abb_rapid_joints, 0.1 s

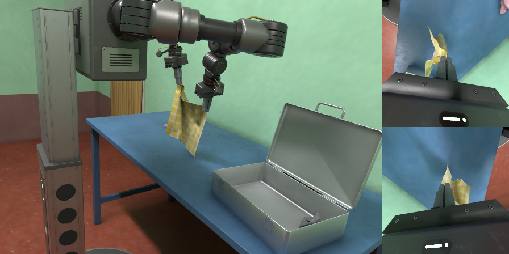R joints 86 27 -96 121 -68 -15 92, 450 -85 265, 13 30 -94, -99 5 -12, 2. L joints 111 17 -107 131 -69 -3 132, 426 107 349, 19 -7 -98, 93 34 15, 2. Torso joints 880. Base. Camera -268 -1038 541, 54 79 -29, 84 -54 8
T_ROB_R: MoveAbsJ [86.0,27.0,-95.6,120.7,-67.6,-14.9,92.0], vmax, fine, tool0;
T_ROB_R: g_MoveTo 1.5;
T_ROB_L: MoveAbsJ [110.7,17.0,-106.9,130.6,-69.4,-3.2,131.9], vmax, fine, tool0;
T_ROB_L: g_MoveTo 2.1;
Set_torso [879.5];
Set_base [0.0,0.0,0.0];

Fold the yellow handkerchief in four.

T_ROB_R: MoveAbsJ [89.8,25.4,-97.0,122.5,-70.7,-12.2,95.5], vmax, fine, tool0;
T_ROB_R: g_MoveTo 0.0;
T_ROB_L: MoveAbsJ [110.3,16.2,-107.3,130.2,-69.4,-2.2,129.1], vmax, fine, tool0;
T_ROB_L: g_MoveTo 5.1;
Set_torso [878.5];
